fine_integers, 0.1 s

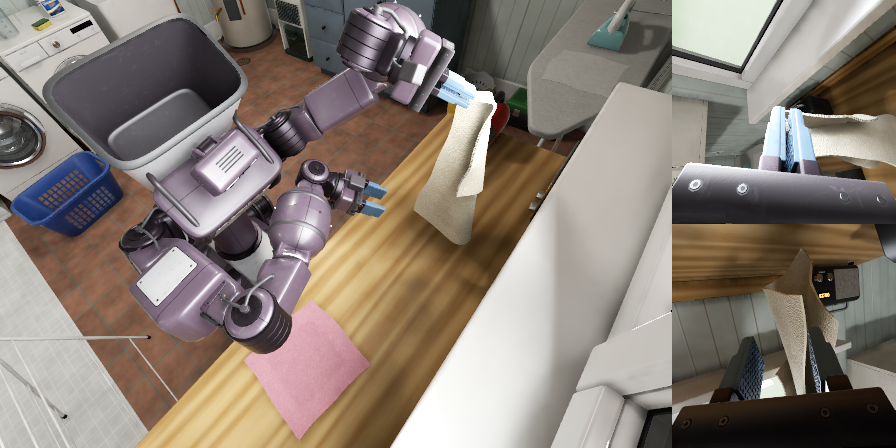R 586 202 173, 78 46 -43, -51 86 0, 46. L 716 244 495, 87 31 -39, -25 -41 -87, 3. Camera 879 -204 820, -43 37 -82, 76 64 -11
58557,20177,17331,-5387,19563,3359,4551,71592,24421,49486,-18984,9363,-9718,328

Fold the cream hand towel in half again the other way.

58544,20176,17355,-5264,19559,3266,4551,71480,24367,49416,-18950,9371,-9704,349
